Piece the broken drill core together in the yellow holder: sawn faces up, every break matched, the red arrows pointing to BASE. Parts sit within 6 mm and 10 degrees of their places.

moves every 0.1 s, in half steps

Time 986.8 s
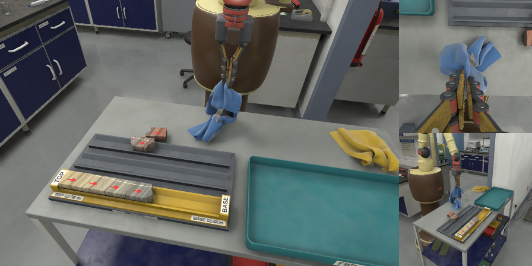C542 R524594414500600500401500514002e532432463

R500496503500538500500
R500496503500540500500
R500496503500540500500
R499496502500538500500
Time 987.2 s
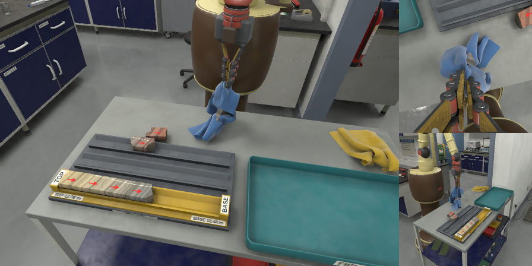C542 R525594414500600500408500539002e532432463

R499496502500538500500
R497496503500538500500
R497496503500538500500
R497496503500538500500
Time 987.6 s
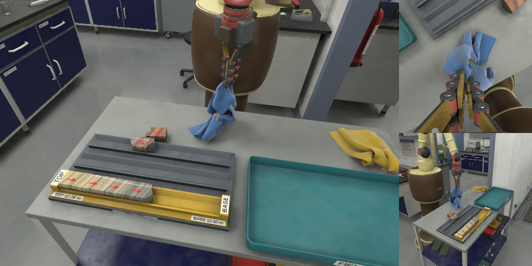C542 R524594414500600500424499565002e532432463

R499496502500538500500
R499496502498538499500
R499496502498534499500
R497494503500526500500
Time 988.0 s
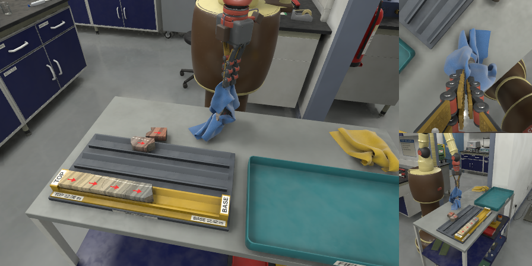C542 R524594414500600500443500582002e532432463

R497494503500518500500
R499496502500510500500
hold
hold
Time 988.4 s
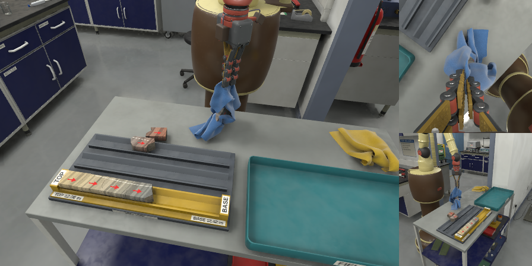C542 R524594414500600500448500586002e532432463

hold
hold
hold
hold
